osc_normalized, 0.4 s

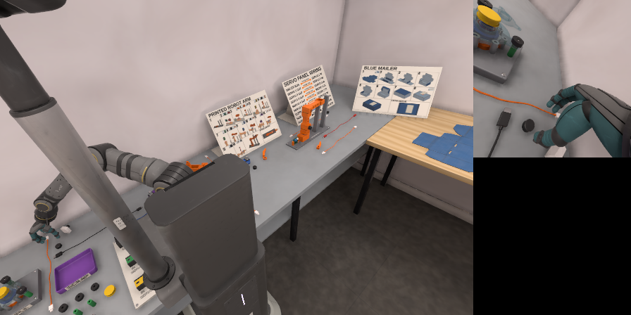R 459 474 62, 0 0 -100, 46 89 0, 45, tips 12 10 105, 20 68 106, 5 68 105. Base. Camera -454 101 785, 66 -43 -62, -61 -78 -11

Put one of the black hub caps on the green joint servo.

[-0.023, -0.001, -0.236, 0.000, 0.000, 0.000, -0.12, 0.000, 0.000, 0.000, 0.000, 0.000, 0.000, 0.000, 0.000, 0.000, 0.000, 0.000, 0.000]
